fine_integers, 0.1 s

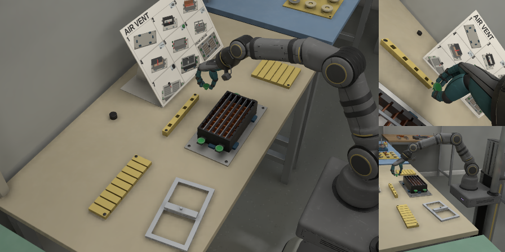R 620 -85 953, 5 0 -100, 100 -1 5, 20, tips 12 22 104, 20 54 106, 6 55 106. Base. Camera 75 924 1922, 36 -60 -71, -86 -50 -2
61950,-8517,95319,22039,21927,578,1967,1242,2217,10419,1985,5437,10556,577,5451,10577,0,0,0

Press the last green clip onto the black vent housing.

55476,-11329,95491,22113,22005,471,518,1251,2553,10353,2015,5255,10428,571,5216,10503,-7,-4,1
